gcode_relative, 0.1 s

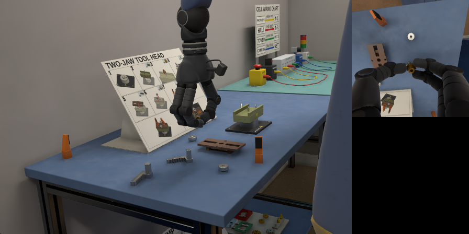R 606 48 971, 0 1 -100, -27 96 1, 12, tips 0 -20 158, 15 15 160, -15 15 160. Camera -172 577 1233, 83 -50 -25, -53 -85 -7

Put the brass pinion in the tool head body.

G91 G1 X9.8 Y-18.4 Z1.1 A0.0 B-0.2 C0.7 S0.0
